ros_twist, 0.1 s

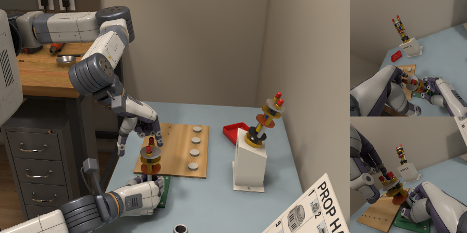R 537 -107 864, 5 93 -36, 99 -1 12, 7, tips 22 32 124, 17 64 125, 7 44 73, -10 40 64, -22 40 58. L 518 -109 966, -4 -3 -100, -82 -57 5, 59, tips 15 3 124, 15 -98 126, 6 -44 75, -10 -40 66, -22 -39 59. Base. Camera 677 -840 1475, -9 86 -50, 99 11 1

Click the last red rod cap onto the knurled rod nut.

right_twist: {linear: {x: 0.000, y: 0.000, z: 0.000}, angular: {x: 0.00, y: 0.00, z: 0.00}}
right_gripper: {position: 0.009}
right_thumb: {thumb_x: 0.000, thumb_y: 0.000, thumb_z: 0.000}
right_index: {index_x: 0.000, index_y: 0.000, index_z: 0.000}
right_middle: {middle_x: 0.000, middle_y: 0.000, middle_z: 0.000}
right_ring: {ring_x: 0.000, ring_y: 0.000, ring_z: 0.000}
right_little: {little_x: 0.000, little_y: 0.000, little_z: 0.000}
left_twist: {linear: {x: 0.007, y: 0.025, z: 0.044}, angular: {x: 0.09, y: -0.07, z: 0.00}}
left_gripper: {position: 0.045}
left_thumb: {thumb_x: 0.001, thumb_y: -0.046, thumb_z: 0.002}
left_index: {index_x: 0.000, index_y: 0.000, index_z: 0.000}
left_middle: {middle_x: 0.000, middle_y: 0.000, middle_z: 0.000}
left_ring: {ring_x: 0.000, ring_y: 0.000, ring_z: 0.000}
left_little: {little_x: 0.000, little_y: 0.000, little_z: 0.000}
cmd_vel: {linear: {x: 0.000, y: 0.000}, angular: {z: 0.00}}
